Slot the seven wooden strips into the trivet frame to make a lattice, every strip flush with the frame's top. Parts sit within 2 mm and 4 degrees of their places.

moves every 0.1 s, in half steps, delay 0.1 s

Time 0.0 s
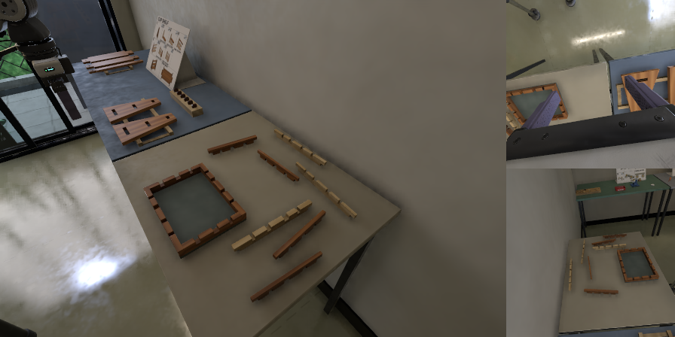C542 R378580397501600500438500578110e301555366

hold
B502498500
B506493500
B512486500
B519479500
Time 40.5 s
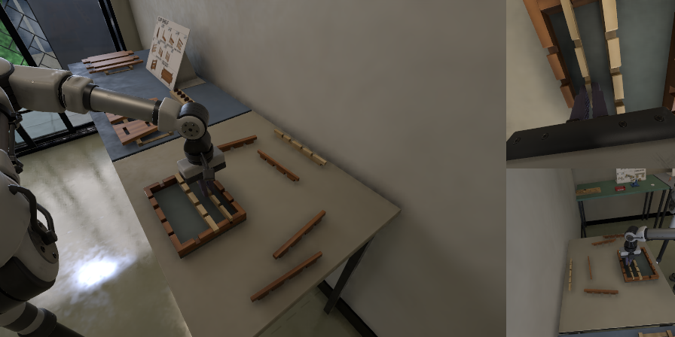C542 R464633370501600500419501441007e377547360

R500506500
R500506498
R500508498
R500508498
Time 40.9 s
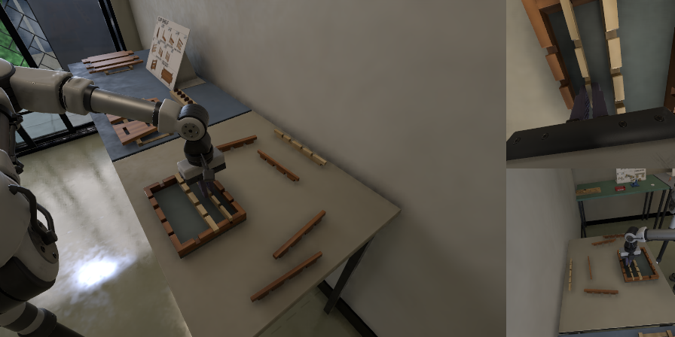C542 R464634370501600500419501441007e377548360

R500508498
R500496498
hold
hold
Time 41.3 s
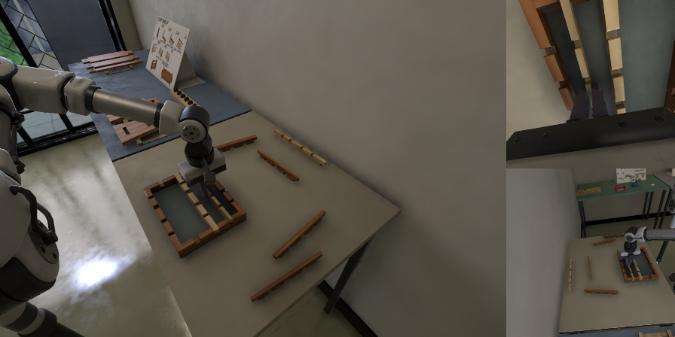C542 R464634370500600501419501441007e378547360

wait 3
R500500498
R500502498500500500500
hold
R500502500502500502500
R500502500
R500504500502500502500
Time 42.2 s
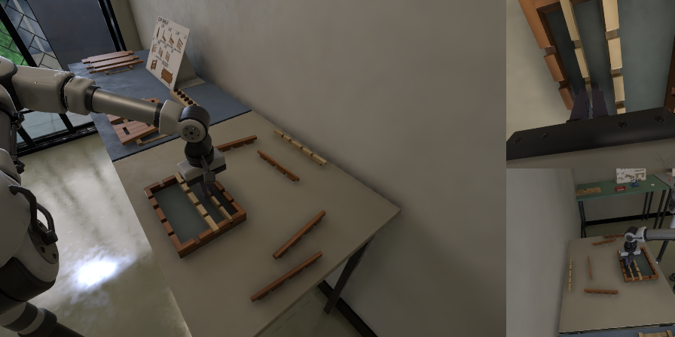C542 R464634370499600502419500441007e378547360

hold
R500502500502500502500
R500502500
R500504500
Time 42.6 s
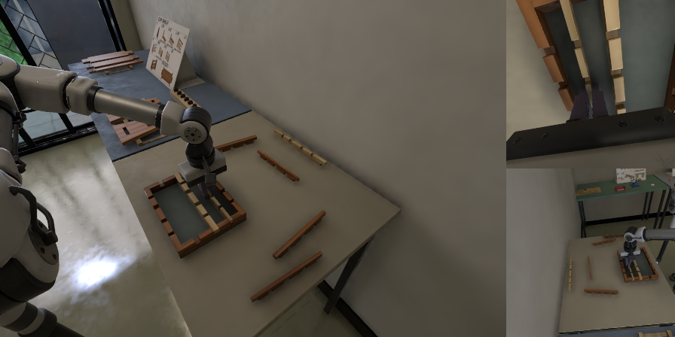C542 R464635370498600502419500441007e379547361

R500504500
R500504500
R500506500
hold
R500508500
R500500500500500500500
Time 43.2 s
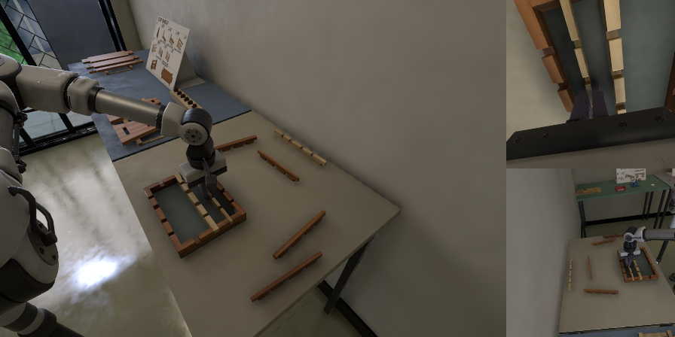C542 R464635370498600503419500441007e380547361

hold
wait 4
R500500502500500500515
hold
hold
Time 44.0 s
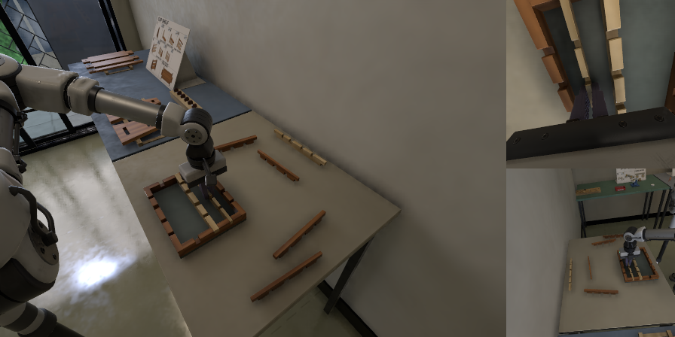C542 R464635370498600503419500442007e379547361

hold
hold
hold
hold
R500496500
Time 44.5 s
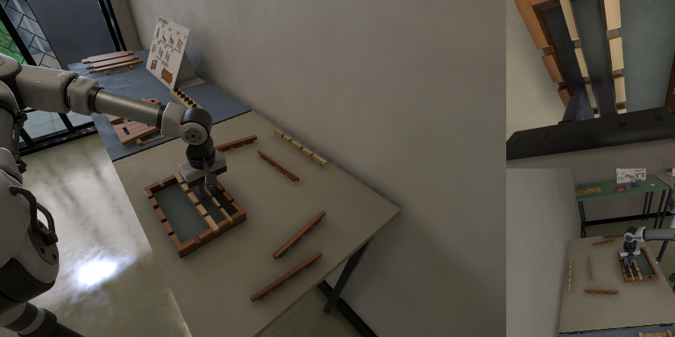C542 R464635371498600503419500441022e379547361

R500488500
R500478500
R500472498
R500470498
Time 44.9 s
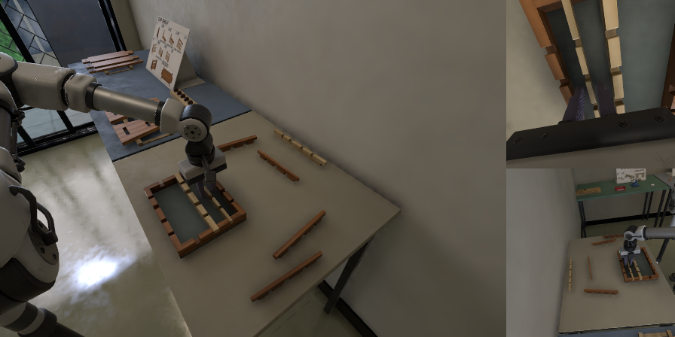C542 R464632371498600503419500441022e379546360

R500474500
R500482502
R500490502
hold
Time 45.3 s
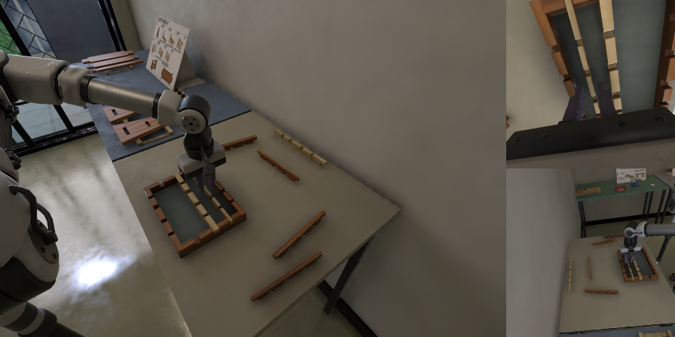C542 R464627370498600503419500442022e379543359

hold
R500500500
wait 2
R502498502
R505496505
R512492511500500498500
R519488516500500498509
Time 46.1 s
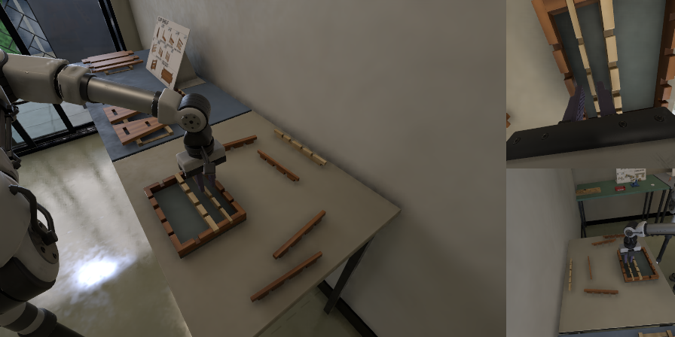C542 R464627371498600503419500441022e379543359

R530484524500500498500
R539482530500500498500
R549486538501500496500
R558490544
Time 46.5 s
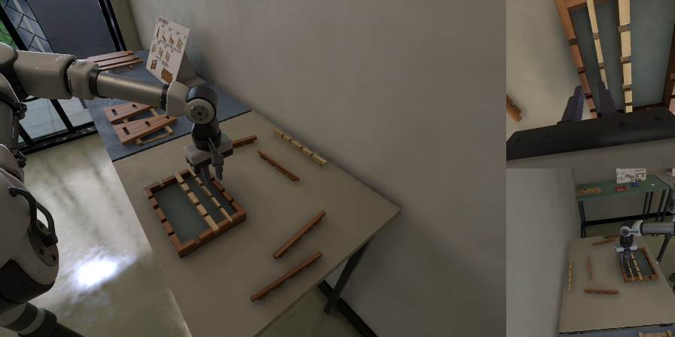C542 R470624376499600503419501441031e383543362

R565494554503500496500
R569496561503500496500
R571498563503498495500
R571498561
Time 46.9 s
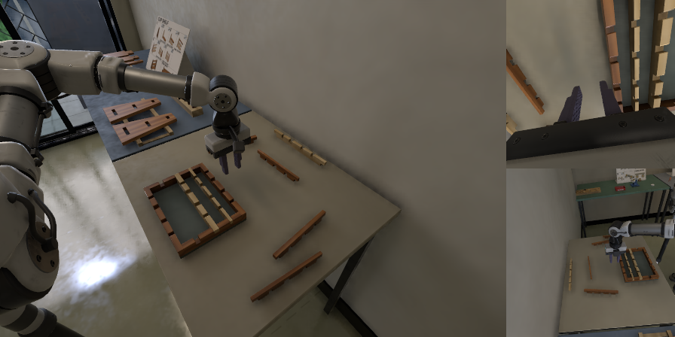C542 R483622386501600504419504441031e394545367

R572500557503500495500
R574500558503500495500
R574500558503498495500
R574500560503498495500
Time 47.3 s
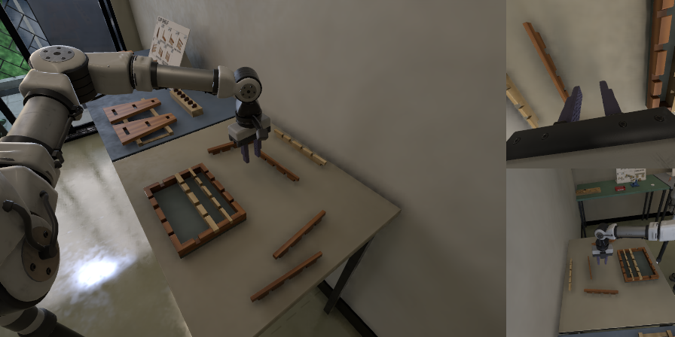C542 R497622398504600505420507441031e408549372

R574502560
R572502559503500496500
R572502559503500495500
R569500561
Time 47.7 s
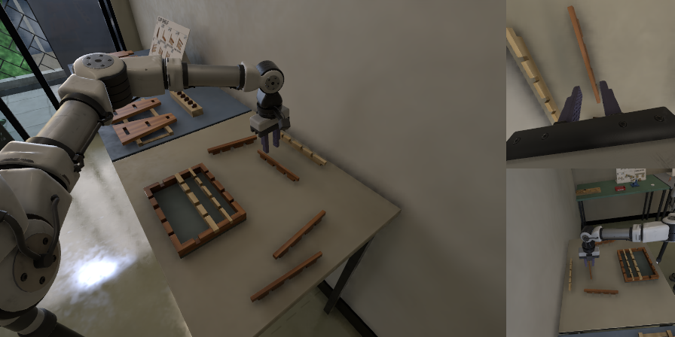C542 R512622410507600506420509440031e424553374

R568500556503500495500
R567502552
R558508546505498497500
R547518540505498497500
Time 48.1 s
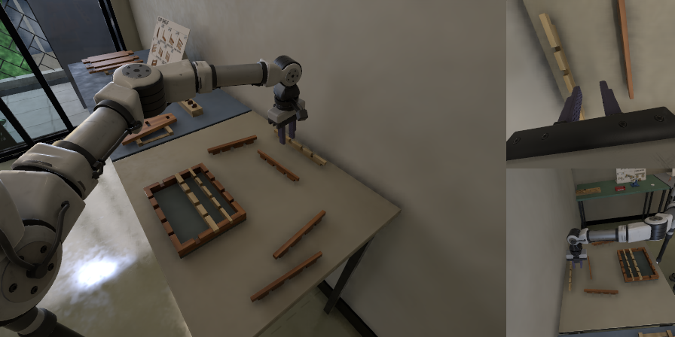C542 R526622421510599507421512440031e441558373

R533524529
R521528518
R512524511
R505516505
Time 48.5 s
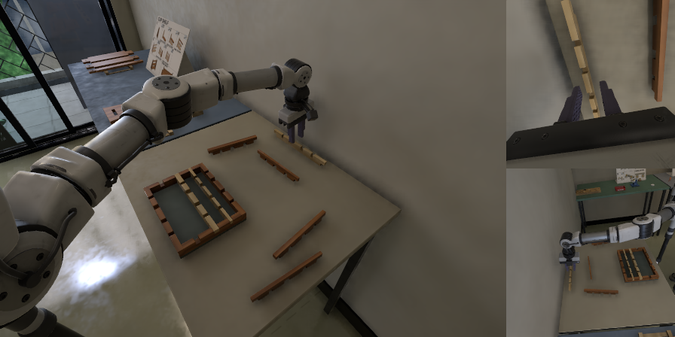C542 R534627427511599509421514440031e453562370

R502508502
hold
hold
hold
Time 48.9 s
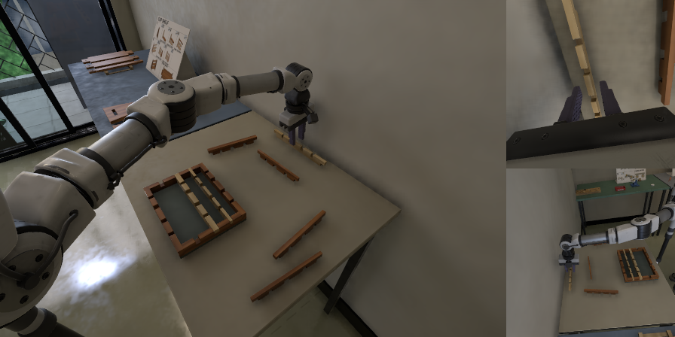C542 R535629428511599509421514440031e455564369

R502502500
R502508502
R502516502
R502524502
R504528501
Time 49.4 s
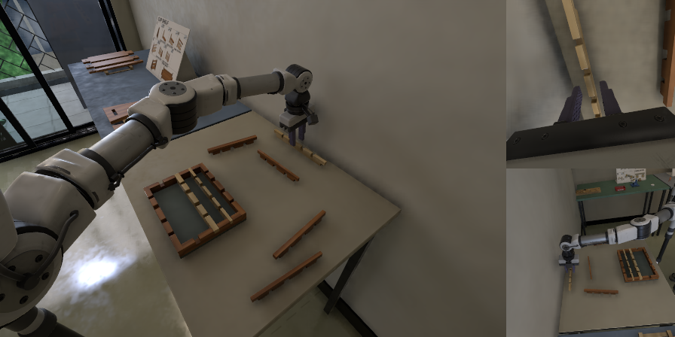C542 R535631428511599509421514440031e455565369

R504528501
R502520502
R501512504
hold
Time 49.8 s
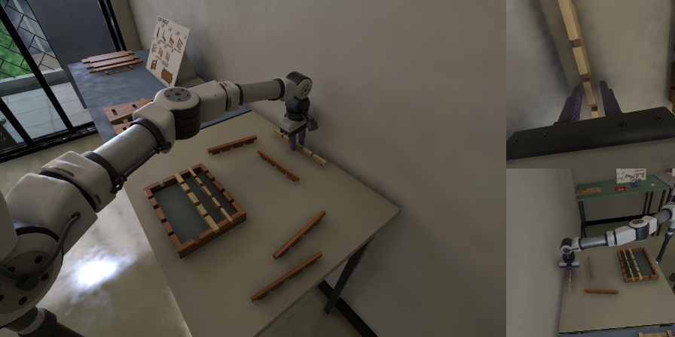C542 R535636428511599509421514440031e457568368

hold
hold
R498500500500500500489
hold
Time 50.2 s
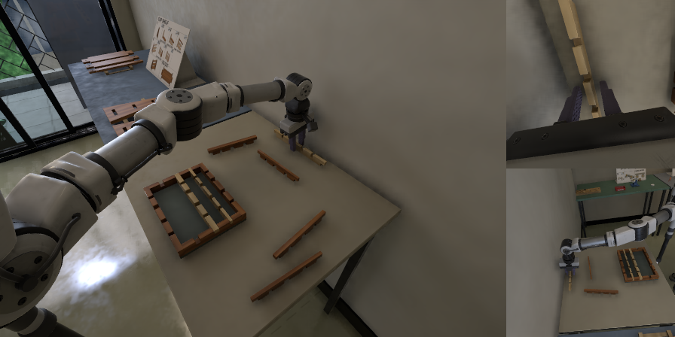C542 R536636429511599509421514440031e458568368

hold
hold
R502500500498500500494
hold
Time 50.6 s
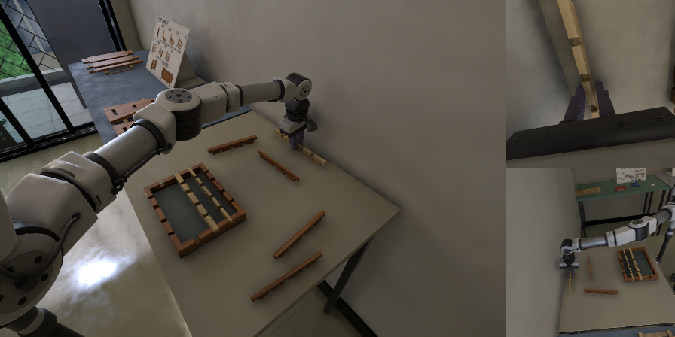C542 R535636429511599509421514440015e457568368

hold
hold
R498500500500500500486
hold
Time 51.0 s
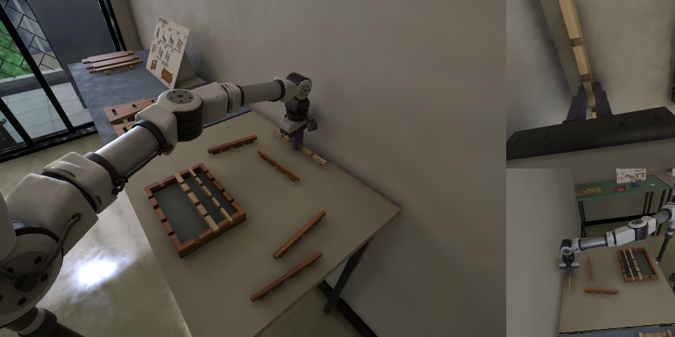C542 R536636429511599508421514440011e458568368

hold
hold
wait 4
R500496498
R500490498
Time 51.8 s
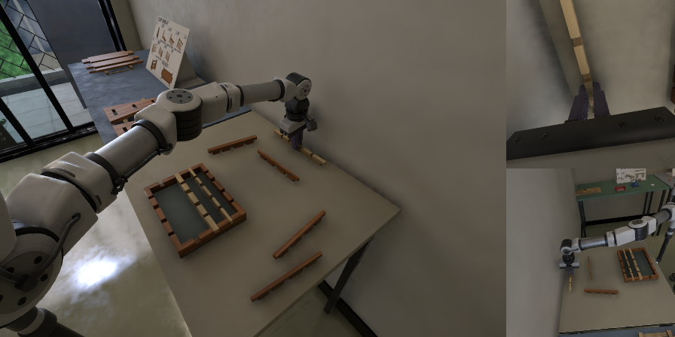C542 R535636429511599508421514440010e458568368

R500478498
R500468498
R500454498
R495446495
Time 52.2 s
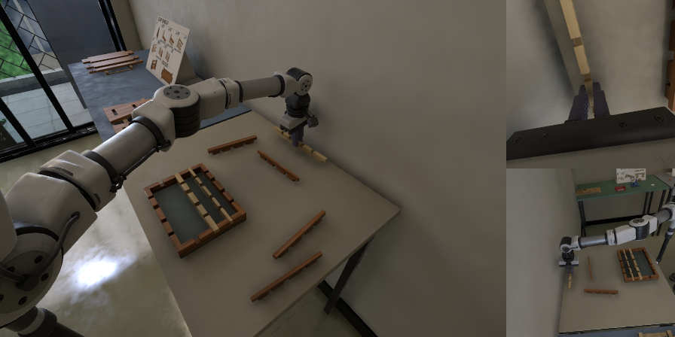C542 R535632428511599508421514440010e457566368

R477450481500502502500
R456462467
R440480453498500502500
R435492448498500502500
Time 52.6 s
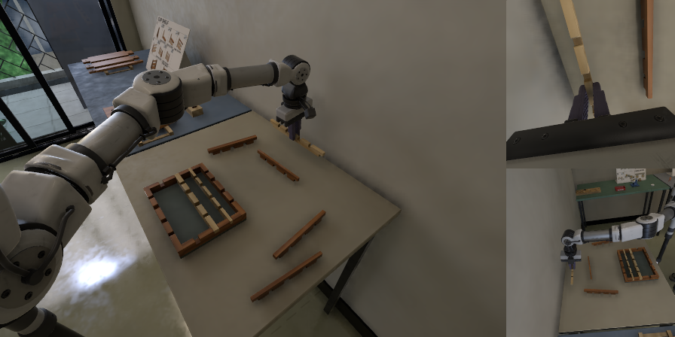C542 R530623424511599509421514441010e448560371

R435500446497500504500
R435500446
R435500448495500503500
R433500448
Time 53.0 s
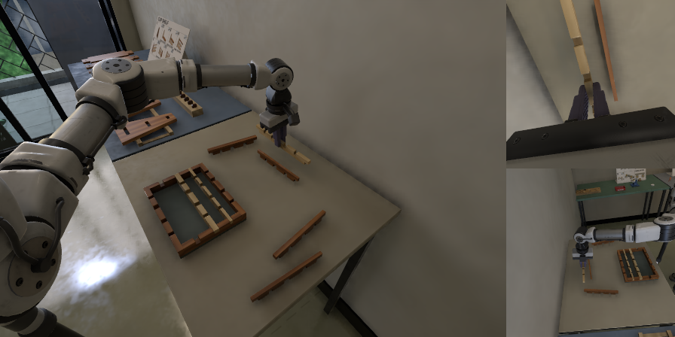C542 R517622413509599508421512440010e430555374

R434500450495502503500
R436500451
R436498451497500504500
R435498448497500504500
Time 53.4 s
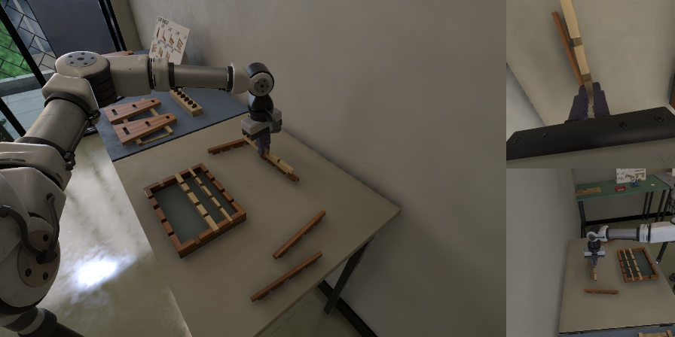C542 R503622403508600506420510441010e415551373

R433496448
R433496448498500502500
R432498450497500504500
R434500450495502503500
